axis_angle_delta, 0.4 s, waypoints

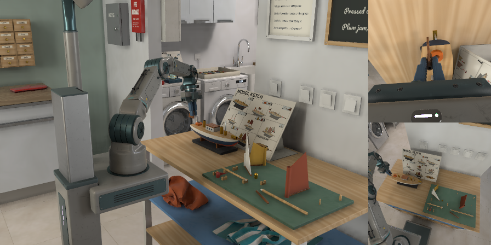R 613 348 146, -1 -22 -98, 100 2 -1, 11. Camera -511 -1269 671, 53 80 -28, 84 -55 0

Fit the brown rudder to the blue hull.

position: 0.6 2.0 -2.8; rotation: 0.79 -0.52 0.34 0.3; gripper: 0.0
